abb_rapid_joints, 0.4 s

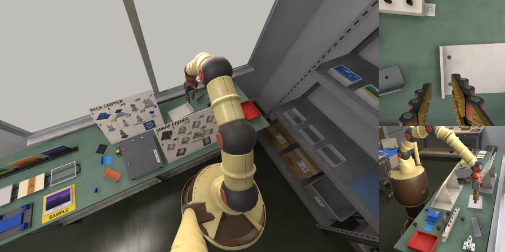R joints -6 42 22 67 0 48 -17, 738 79 108, 0 0 -100, -40 92 0, 30. Torso joints 260. Base. Camera 46 184 953, 47 -7 -88, -13 -99 0
MoveAbsJ [-6.3,42.4,22.1,67.4,0.0,47.9,-17.4], vmax, fine, tool0;
g_MoveTo 29.8;
Set_torso [260.2];
Set_base [0.0,0.0,0.0];

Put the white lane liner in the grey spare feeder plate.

MoveAbsJ [-6.2,43.4,22.6,67.2,0.1,46.5,-17.5], vmax, fine, tool0;
Set_base [0.1,-0.1,0.0];
